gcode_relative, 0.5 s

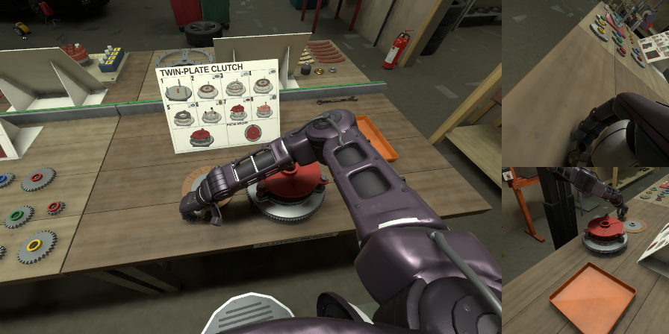R 413 84 866, -1 0 -100, 28 96 0, 10, tips 13 28 104, 20 50 105, 6 51 105, -8 36 47, -18 35 42. Base. Head -13 52. Camera 125 -19 1446, 60 -14 -79, -23 -97 0

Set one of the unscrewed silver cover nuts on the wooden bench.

G91 G1 X0.0 Y0.2 Z-2.8 A0.0 B0.0 C0.0 S0.0
M100 (thumb) 0.4 -6.2 2.2
M100 (index) 0.9 3.0 2.1
M100 (middle) -0.3 3.8 1.9
